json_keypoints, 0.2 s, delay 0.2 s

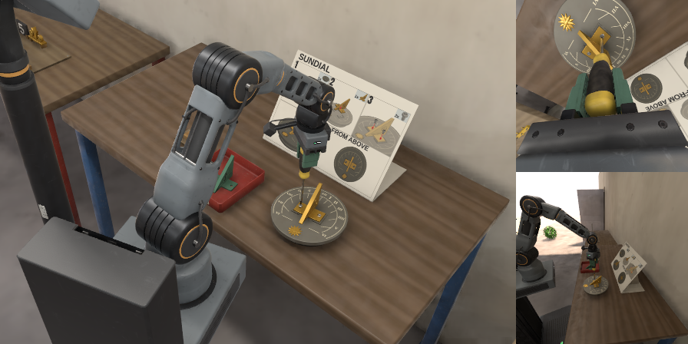R 475 -141 1064, 0 0 -100, 78 62 0, 29. Base. Camera -570 -413 1982, 69 27 -67, 39 -92 3
{"arm": {"points": [474.5, -140.8, 1184.4, 455.5, -156.0, 1064.4, 493.9, -125.5, 1064.5]}, "base": [0.0, 0.0, 0.000]}

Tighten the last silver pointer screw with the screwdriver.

{"arm": {"points": [475.0, -139.2, 1175.0, 468.0, -146.4, 1055.0, 482.1, -132.2, 1055.0]}}
